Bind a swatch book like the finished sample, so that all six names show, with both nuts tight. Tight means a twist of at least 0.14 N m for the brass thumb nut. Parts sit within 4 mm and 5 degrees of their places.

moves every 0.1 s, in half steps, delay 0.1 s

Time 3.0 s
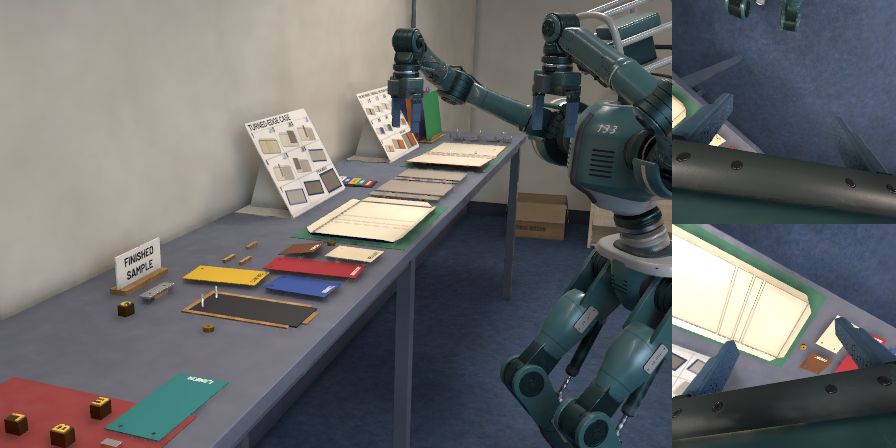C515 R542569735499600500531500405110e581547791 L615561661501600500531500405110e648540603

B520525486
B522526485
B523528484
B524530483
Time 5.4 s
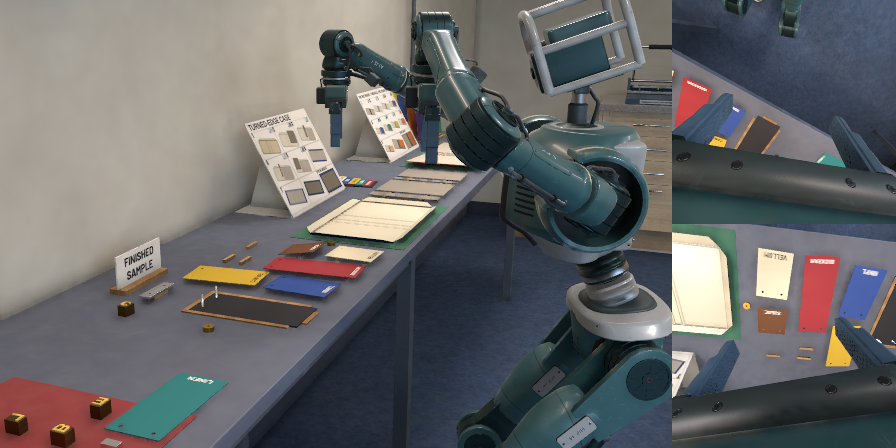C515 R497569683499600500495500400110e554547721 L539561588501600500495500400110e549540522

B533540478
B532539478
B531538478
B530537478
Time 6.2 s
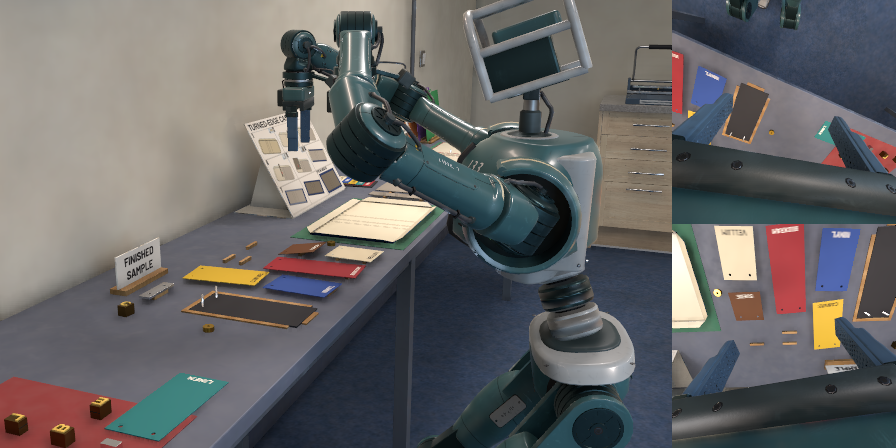C515 R477569669499600500482500402110e538547699 L505561569501600500482500402110e506540502

B527533481
B525531482
B525530482
B523528483
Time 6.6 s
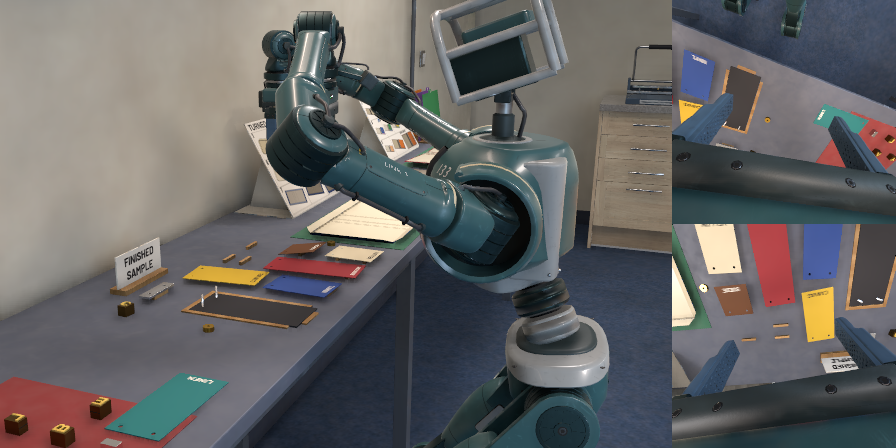C515 R467569663499600500476500403110e530547690 L490561562501600500476500403110e487540495

B522527485
B521526486
B520525486
B518523487
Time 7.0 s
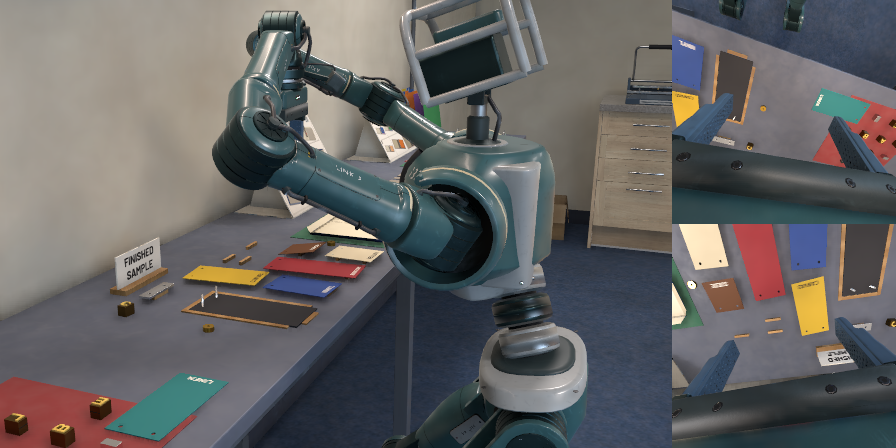C515 R459569659499600500472500404110e523547683 L477561557501600500471500404110e471540490

B517521487
B516519489
B515518490
B513517491
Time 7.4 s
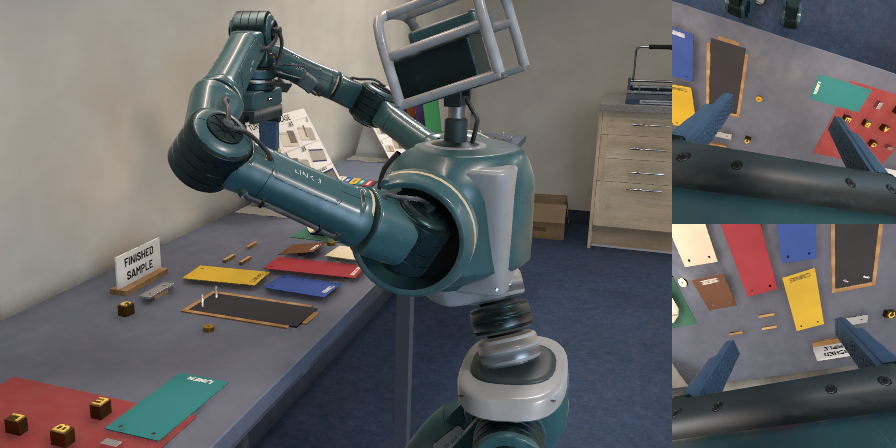C515 R453569656499600500468500405110e518547678 L467561553501600500468500405110e458540487

B511514492
B510512492
B509510494
B507509495
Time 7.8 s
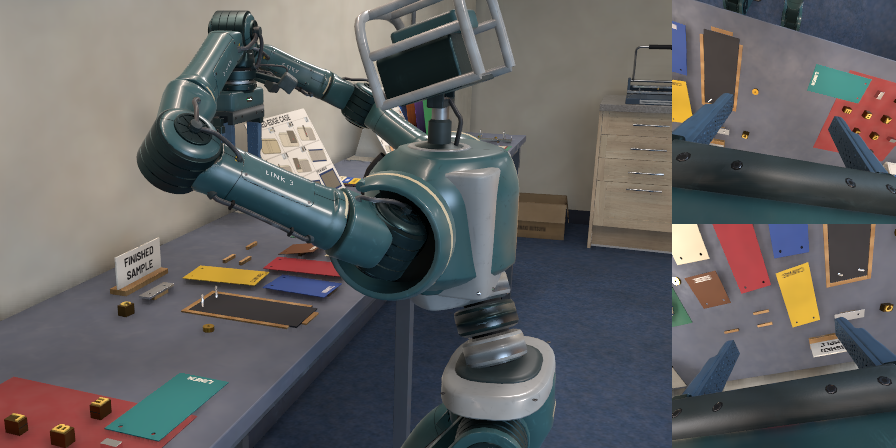C515 R448569655499600500466500406110e514547674 L460561551501600500465500406110e449540485

B505507496
B504505497
hold
hold
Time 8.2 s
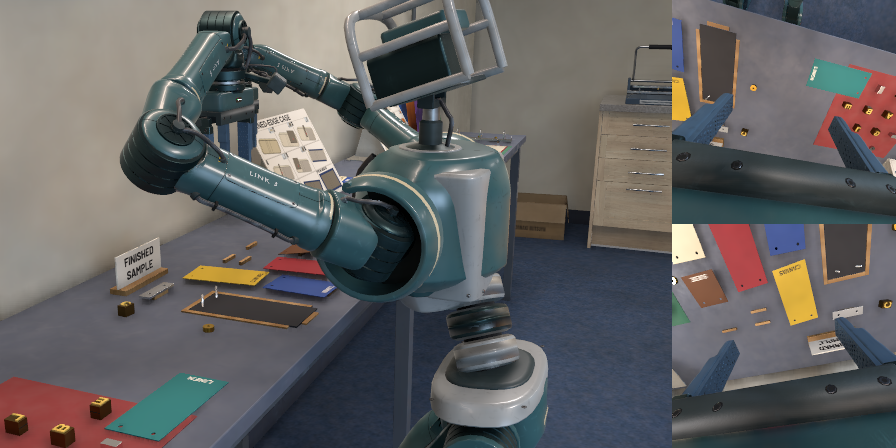C515 R446569654499600500464500407110e512547673 L456561550501600500464500407110e445540484

hold
hold
hold
R507526507500528500500e522494511 L491520479500472500500e517492461
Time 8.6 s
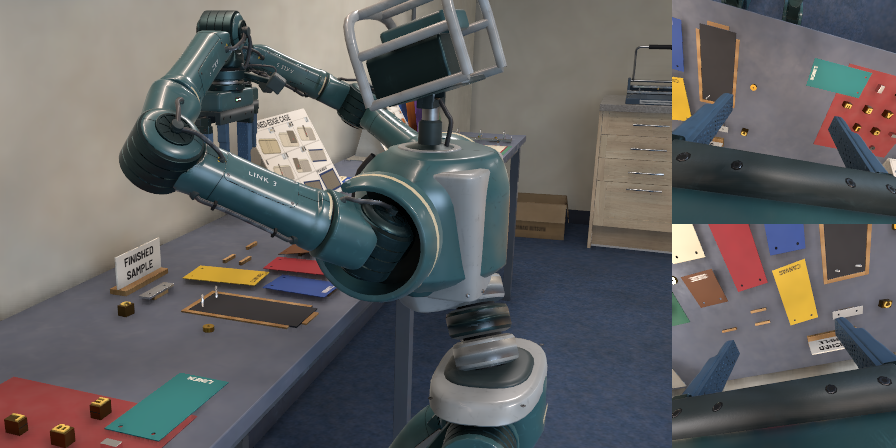C515 R446569654499600500464500407110e512547673 L456561550501600500464500407110e445540484

R518550514500560500500e541486519 L484540456500444500500e538484424
R522558515500576500500e547486520 L482546444502426500500e549488413
R520558513500584500500e539498519 L482548444502416500500e540506424
R518558516500588500500e531510518 L481548446500412500500e528520436
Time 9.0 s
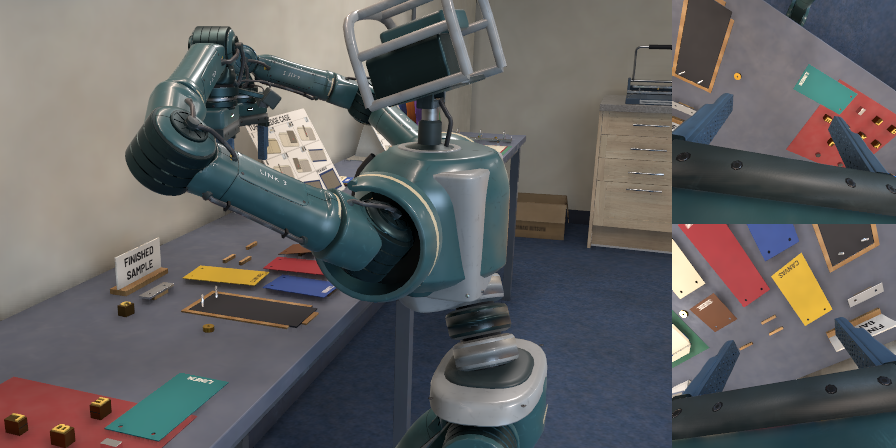C515 R449578656499600501434500425110e518545676 L454568543501600500499500400110e452538472

R518556516500586500500e525514519 L483546448500412500500e523526444
R518552514500586500500 L485544452500412500500e523526448
R520552513500588498500 L483542452500410500500
R518550514500588498500 L484542454500410500500
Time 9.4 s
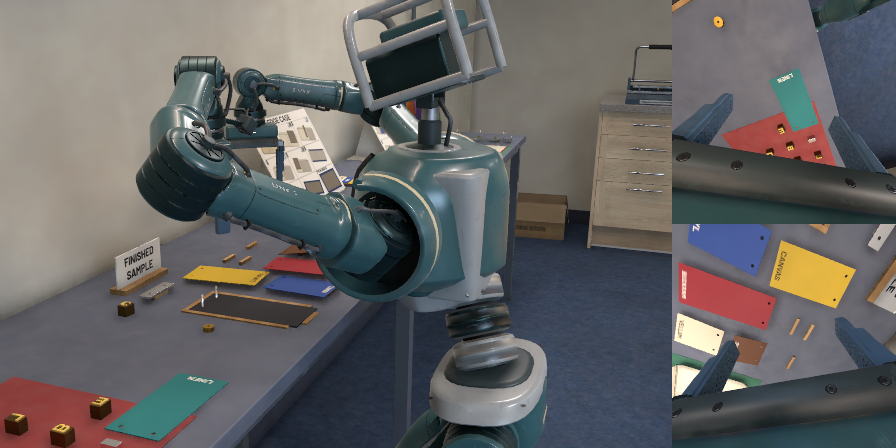C515 R453590659499600501402500481110e524548680 L450578531500600500561500421110e458543459

R516548512500588500500 L484540454500412500500
R516548512502586500500 L486540455500412500500
R518548512502586500500 L486540455500410500500e525532462
R516550514500588500500 L484540456500410500500e527532464
